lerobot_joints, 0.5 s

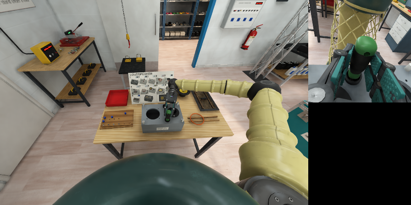R joints 85 46 76 101 -35 -96 -111, 539 -143 196, -86 29 -41, 32 95 0, 32. Torso joints 751. Base. Head -5 48. Camera 129 -8 778, 67 -6 -74, -9 -100 0
{"j1.pos": 85.0, "j2.pos": 46.0, "j3.pos": 75.6, "j4.pos": 100.9, "j5.pos": -34.9, "j6.pos": -96.1, "j7.pos": -111.5, "grip.pos": 29, "t1.pos": 750.8, "forward.pos": 0.0, "left.pos": 0.0, "turn_left.pos": 0.0, "pan.pos": -5.0, "tilt.pos": 48.0}

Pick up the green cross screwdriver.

{"j1.pos": 85.0, "j2.pos": 45.9, "j3.pos": 75.6, "j4.pos": 100.8, "j5.pos": -34.9, "j6.pos": -96.2, "j7.pos": -111.5, "grip.pos": 48, "t1.pos": 750.8, "forward.pos": 0.0, "left.pos": 0.0, "turn_left.pos": 0.0, "pan.pos": -4.9, "tilt.pos": 48.0}
